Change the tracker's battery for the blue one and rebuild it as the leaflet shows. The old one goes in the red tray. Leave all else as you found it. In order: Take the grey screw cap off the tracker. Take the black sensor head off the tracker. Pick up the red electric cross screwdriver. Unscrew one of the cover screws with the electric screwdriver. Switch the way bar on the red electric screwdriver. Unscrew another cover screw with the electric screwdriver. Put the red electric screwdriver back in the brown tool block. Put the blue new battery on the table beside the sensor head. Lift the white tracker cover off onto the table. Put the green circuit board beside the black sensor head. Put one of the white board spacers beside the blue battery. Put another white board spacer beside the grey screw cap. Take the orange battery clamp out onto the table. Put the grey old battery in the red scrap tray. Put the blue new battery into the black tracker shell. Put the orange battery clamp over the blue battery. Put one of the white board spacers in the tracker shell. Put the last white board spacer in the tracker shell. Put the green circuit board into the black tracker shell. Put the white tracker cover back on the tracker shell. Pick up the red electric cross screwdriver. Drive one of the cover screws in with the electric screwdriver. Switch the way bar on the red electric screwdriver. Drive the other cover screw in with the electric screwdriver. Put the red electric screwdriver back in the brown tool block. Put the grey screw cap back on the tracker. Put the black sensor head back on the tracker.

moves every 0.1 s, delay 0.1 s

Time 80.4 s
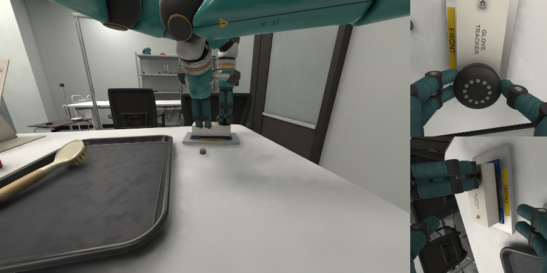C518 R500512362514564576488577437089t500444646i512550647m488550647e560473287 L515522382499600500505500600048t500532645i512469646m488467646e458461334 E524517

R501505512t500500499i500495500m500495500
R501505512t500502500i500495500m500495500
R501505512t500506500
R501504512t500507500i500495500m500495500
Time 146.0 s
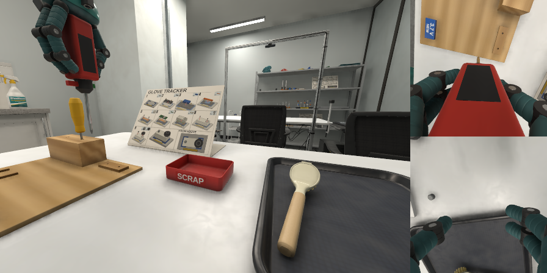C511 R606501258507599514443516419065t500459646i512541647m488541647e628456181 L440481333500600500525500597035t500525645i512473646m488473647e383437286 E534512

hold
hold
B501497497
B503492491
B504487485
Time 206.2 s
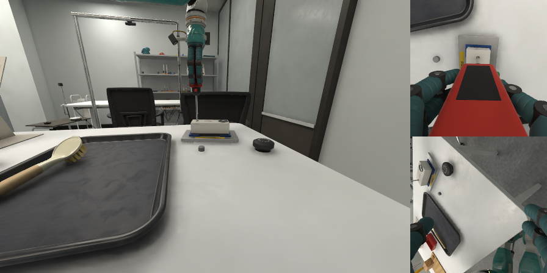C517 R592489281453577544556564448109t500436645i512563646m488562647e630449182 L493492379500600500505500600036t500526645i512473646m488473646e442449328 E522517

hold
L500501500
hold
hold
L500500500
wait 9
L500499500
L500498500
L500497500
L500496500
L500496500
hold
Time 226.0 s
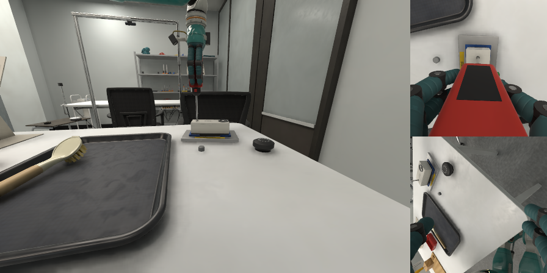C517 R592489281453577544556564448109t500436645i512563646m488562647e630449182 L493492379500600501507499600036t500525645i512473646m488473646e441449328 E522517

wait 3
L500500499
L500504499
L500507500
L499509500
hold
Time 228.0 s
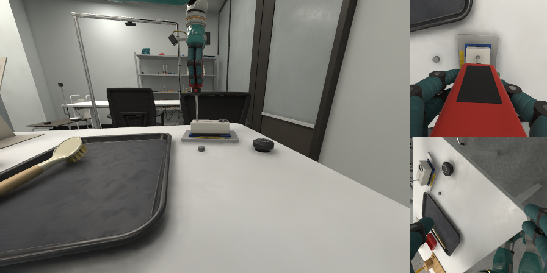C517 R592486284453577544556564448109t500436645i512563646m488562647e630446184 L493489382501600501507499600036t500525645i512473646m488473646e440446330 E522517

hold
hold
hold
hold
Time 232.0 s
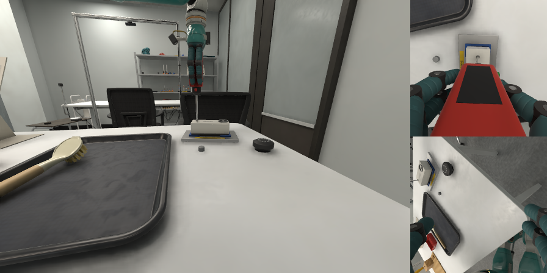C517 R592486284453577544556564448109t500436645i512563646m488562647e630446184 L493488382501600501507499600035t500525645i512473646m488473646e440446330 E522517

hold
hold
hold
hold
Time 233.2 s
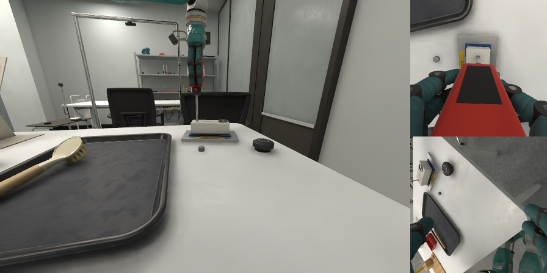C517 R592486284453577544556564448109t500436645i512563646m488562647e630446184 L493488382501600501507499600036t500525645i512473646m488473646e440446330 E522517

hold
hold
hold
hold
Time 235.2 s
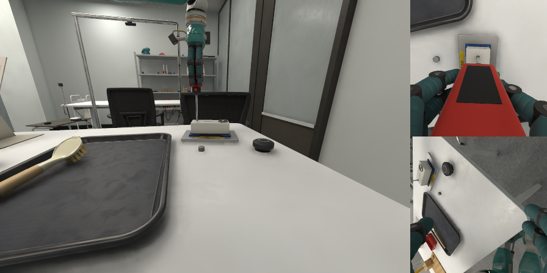C517 R592486284453577544556564448109t500436645i512563646m488562647e630446184 L493488382501600501507499600036t500525645i512473646m488473646e440446330 E522517

hold
hold
hold
hold
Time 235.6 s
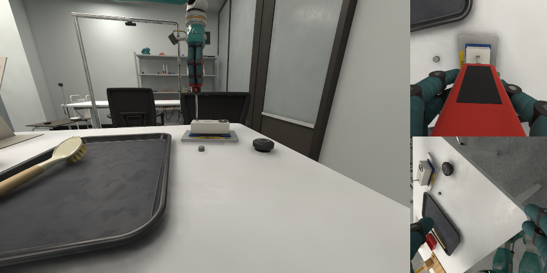C517 R592486284453577544556564448109t500436645i512563646m488562647e630446184 L493488382501600501507499600036t500525645i512473646m488473646e440446330 E522517

hold
hold
hold
hold
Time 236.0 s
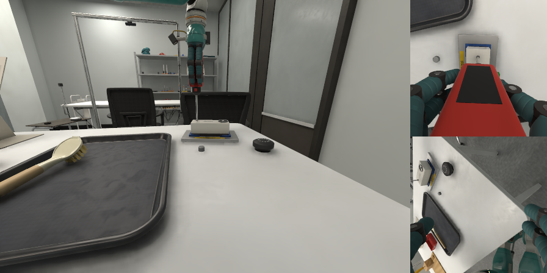C517 R592486284453577544556564448109t500436645i512563646m488562647e630446184 L493488382501600501507499600036t500525645i512473646m488473646e440446330 E522517

L499506501
L499505501
L500504500
hold
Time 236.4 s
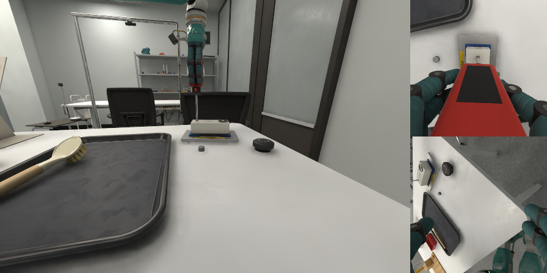C517 R592489281453577544556564448109t500436645i512563646m488562647e630449182 L494492379500600501507499600036t500525645i512473646m488473646e441449328 E522517

L499503500
hold
hold
hold
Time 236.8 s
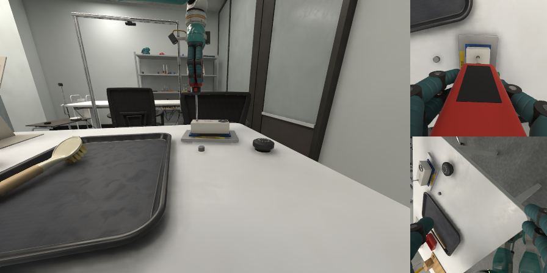C517 R592489281453577544556564448109t500436645i512563646m488562647e630449182 L493492379500600501507499600036t500525645i512473646m488473646e441449328 E522517

hold
hold
hold
hold
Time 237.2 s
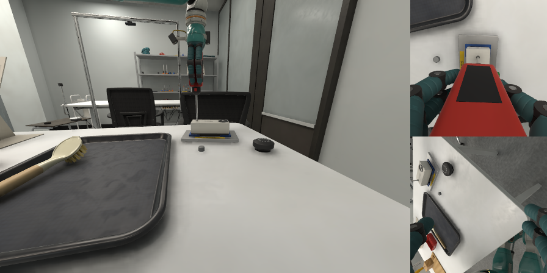C517 R592489281453577544556564448109t500436645i512563646m488562647e630449182 L493492379500600501507499600036t500525645i512473646m488473646e441449328 E522517

hold
hold
hold
hold
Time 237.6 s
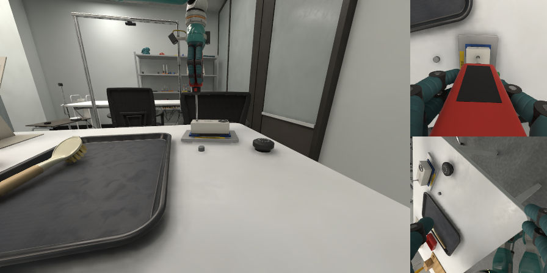C517 R592489281453577544556564448109t500436645i512563646m488562647e630449182 L493492379500600501507499600036t500525645i512473646m488473646e441449328 E522517

hold
hold
hold
hold
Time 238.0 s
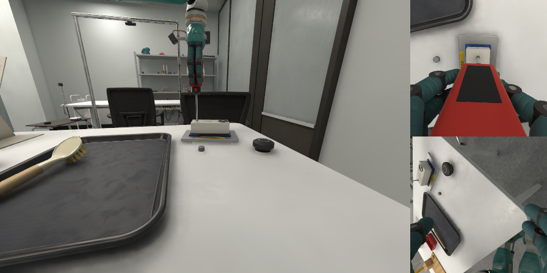C517 R592489281453577544556564448109t500436645i512563646m488562647e630449182 L493492379500600501507499600036t500525645i512473646m488473646e441449328 E522517

hold
hold
hold
hold
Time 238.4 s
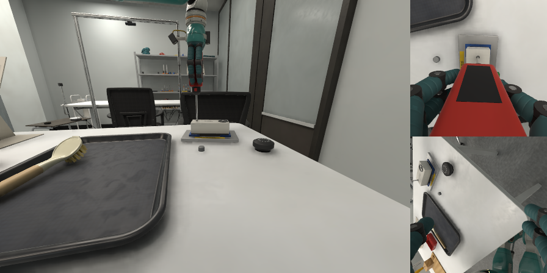C517 R592489281453577544556564448109t500436645i512563646m488562647e630449182 L493492379500600501507499600036t500525645i512473646m488473646e441449328 E522517

hold
hold
hold
hold
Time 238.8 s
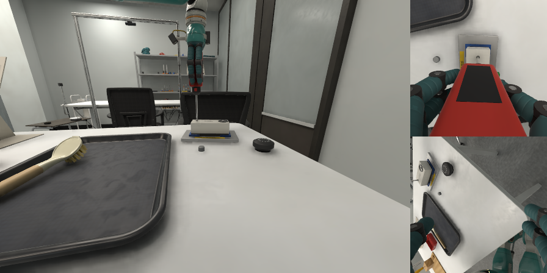C517 R592489281453577544556564448109t500436645i512563646m488562647e630449182 L493492379500600501507499600036t500525645i512473646m488473646e441449328 E522517

hold
hold
hold
hold
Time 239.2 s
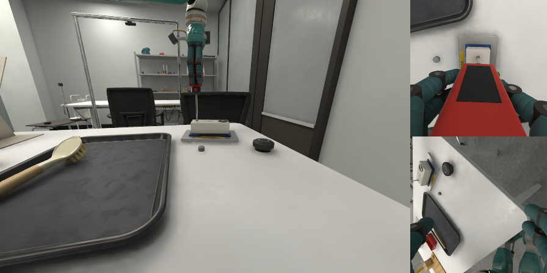C517 R592489281453577544556564448109t500436645i512563646m488562647e630449182 L493492379500600501507499600036t500525645i512473646m488473646e441449328 E522517

hold
hold
hold
L499502500
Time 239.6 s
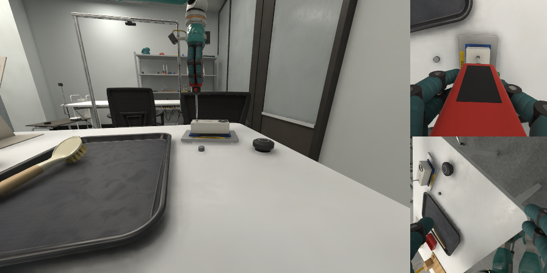C517 R592489281453577544556564448109t500436645i512563646m488562647e630449182 L493492379500600501507499600036t500525645i512473646m488473646e441449328 E522517

L499501500
L500500500
L500500499
L500499499
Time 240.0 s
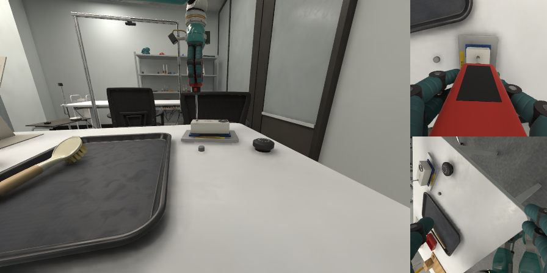C517 R592489281453577544556564448109t500436645i512563646m488562647e630449182 L493492379500600501507499600036t500526645i512473646m488473646e441449328 E522517

hold
L500498500
hold
hold
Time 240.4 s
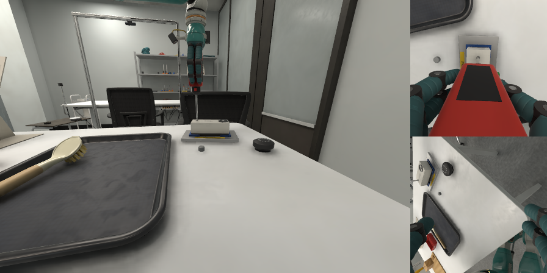C517 R592489281453577544556564448109t500436645i512563646m488562647e630449182 L493491379500600501507499600036t500525645i512473646m488473646e441449328 E522517

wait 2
L500498500
L500497500
hold
L500498499
L500498499
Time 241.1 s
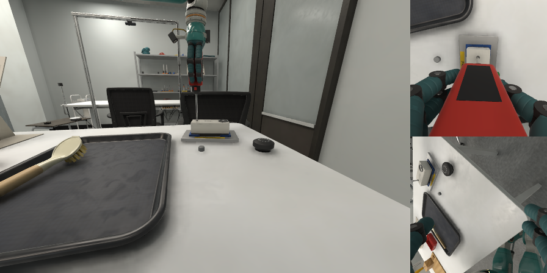C517 R592489281453577544556564448109t500436645i512563646m488562647e630449182 L493491379500600501507499600036t500525645i512473646m488473646e441449328 E522517

hold
L500498500
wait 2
L500496500
L500493500
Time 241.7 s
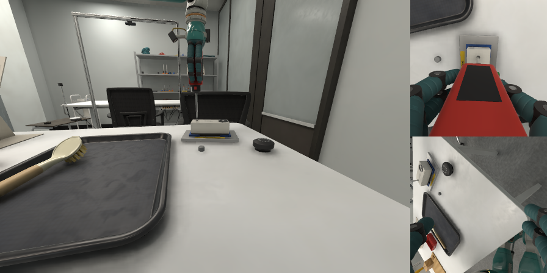C517 R592489281453577544556564448109t500436645i512563646m488562647e630449182 L493490379500600501507499600036t500525645i512473646m488473646e441449328 E522517

L502490500500499500500
L505490500
L511493500500499500500
L517496500
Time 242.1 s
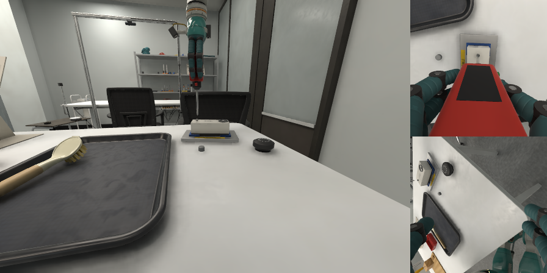C517 R592489281453577544556564448109t500436645i512563646m488562647e630449182 L495487379500600500506500600036t500525645i512473646m488473646e445447327 E522517

L520498499
L520498499
L519498499
L520498499
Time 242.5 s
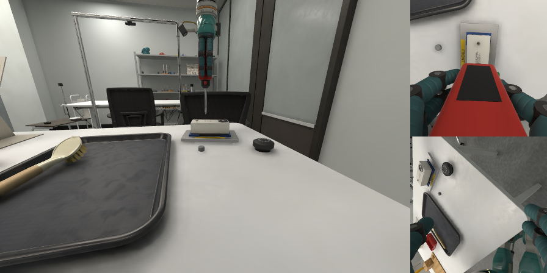C517 R592489281453577544556564448109t500436645i512563646m488562647e630449182 L503486379500600500505500600036t500525645i512473646m488473646e454446327 E522517

L520498499
L519499499
L517500499
L515502500
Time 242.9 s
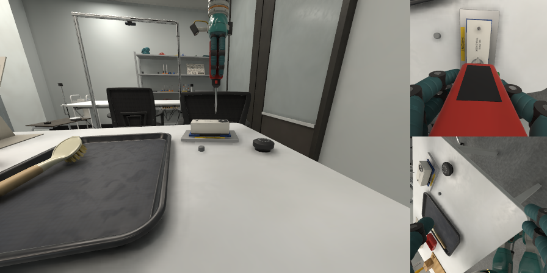C517 R592489281453577544556564448109t500436645i512563646m488562647e630449182 L512486379500600500505500600036t500525645i512473646m488473646e463446325 E522517

L511505500
L507507499
L503506499
L502504499
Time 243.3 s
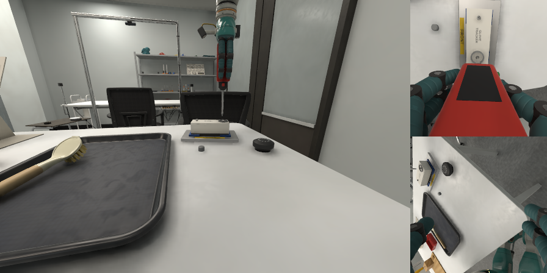C517 R592489281453577544556564448109t500436645i512563646m488562647e630449182 L516489379500600500505500600036t500525645i512473646m488473646e466447325 E522517

hold
hold
hold
L500500500
L500501500
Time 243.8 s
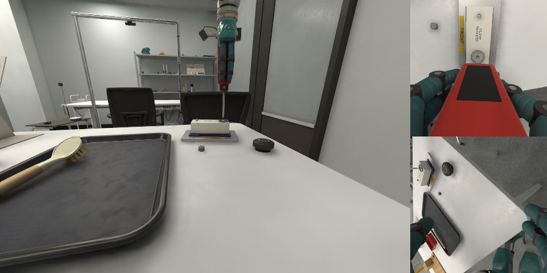C517 R592489281453577544556564448109t500436645i512563646m488562647e630449182 L516490378500600500505500600036t500525645i512473646m488473646e466448325 E522517

L500502500
L500502500
L500502499
hold
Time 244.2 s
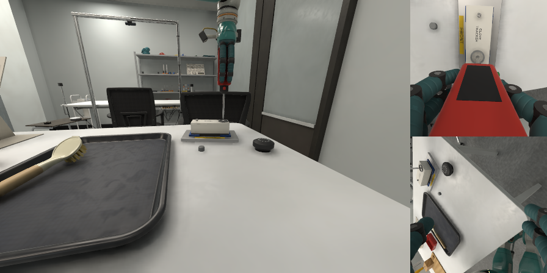C517 R592489281453577544556564448109t500436645i512563646m488562647e630449182 L516491379500600500505500600036t500525645i512473646m488473646e466449325 E522517

L500500500
L500500500
hold
L500500500
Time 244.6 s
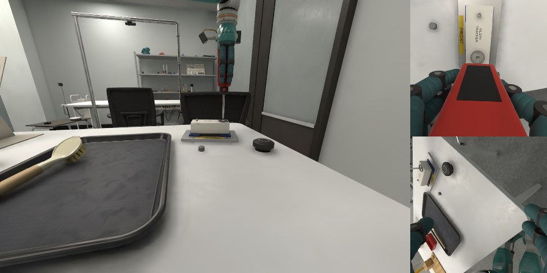C517 R592489281453577544556564448109t500436645i512563646m488562647e630449182 L516492378500600500505500600036t500525645i512473646m488473646e465449325 E522517

L500500500
L500500499
L501500499
L500500500
